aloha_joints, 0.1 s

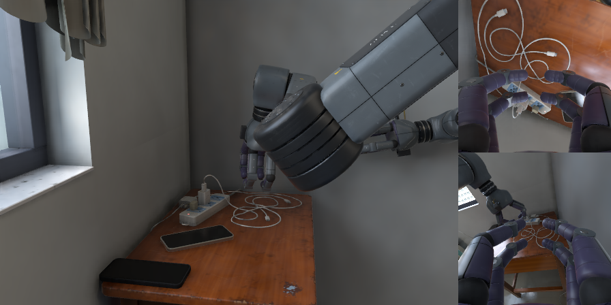R joints -10 54 -31 129 57 -7 85, 564 -48 925, 62 76 -18, 71 -65 -27, 29, tips 22 -25 176, 22 24 176, -22 24 176, -22 -24 176. L joints 29 43 -45 110 40 -88 18, 644 215 838, 25 -1 -97, -86 46 -22, 26, tips 22 25 156, 22 -20 156, -22 -21 156, -22 20 156. Torso joints 663. Camera -128 812 1132, 81 -55 -21, -56 -83 0
[0.502, 0.750, -0.783, 1.912, 0.707, -1.529, 0.318, 0.17, 0.022, 0.025, 0.156, 0.022, -0.020, 0.156, -0.022, -0.021, 0.156, -0.022, 0.020, 0.156, -0.178, 0.935, -0.536, 2.256, 0.987, -0.128, 1.488, 0.19, 0.022, -0.025, 0.176, 0.022, 0.024, 0.176, -0.022, 0.024, 0.176, -0.022, -0.024, 0.176, 0.663]

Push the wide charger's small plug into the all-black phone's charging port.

[0.616, 0.672, -0.892, 1.807, 0.751, -1.532, 0.019, 0.13, 0.022, 0.022, 0.155, 0.022, -0.018, 0.155, -0.022, -0.019, 0.155, -0.022, 0.018, 0.155, -0.175, 0.938, -0.538, 2.256, 0.990, -0.125, 1.487, 0.20, 0.022, -0.025, 0.176, 0.022, 0.024, 0.176, -0.022, 0.024, 0.176, -0.022, -0.024, 0.176, 0.663]
